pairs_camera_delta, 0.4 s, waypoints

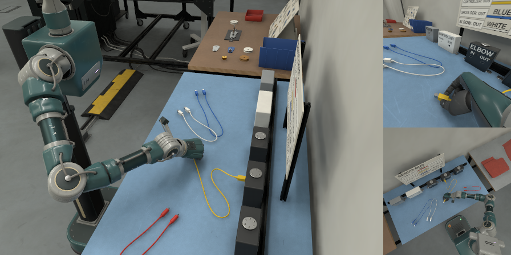R -2 96 1200, -7 38 92, 95 -25 18, 0, tips 16 36 125, 16 58 126, 7 44 71, -10 40 63, -21 39 57. Base. Camera 845, -3 -78 -63

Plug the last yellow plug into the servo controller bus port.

position x=+1 y=-26 z=-26 rotation rx=+0.0 ry=+0.1 rz=-0.1 grip=+1 thumb thumb_x=+0 thumb_y=+11 thumb_z=-4 index index_x=+2 index_y=-11 index_z=-4 middle middle_x=+0 middle_y=+0 middle_z=-5 ring ring_x=+0 ring_y=+0 ring_z=-4 little little_x=+0 little_y=+0 little_z=-3 | base forward=+0 left=+0 turn_left=+0.0
